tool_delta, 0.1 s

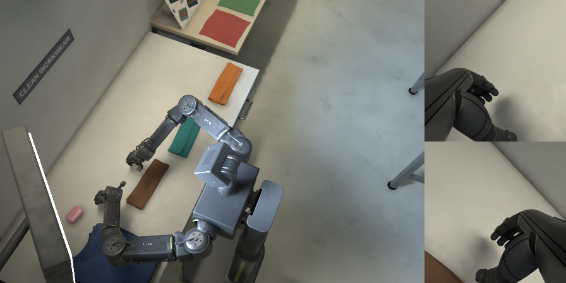R -328 1770 843, 12 99 -6, -91 13 39, 46, tips 13 10 104, 18 68 106, 3 68 105, -10 68 102, -23 70 92. L -445 1769 655, 12 99 -5, 91 -13 -39, 57, tips 12 -5 105, 18 -75 106, 3 -74 106, -10 -75 103, -23 -75 91. Base. Camera 2641, 3 87 49, 100 -3 0

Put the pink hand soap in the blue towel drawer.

R478485488491500500501t500500500i500500500m500500500r500500500l500500500 L474469482511500500522t500512499i500489499m500489499r500489500l500491496 B500500500
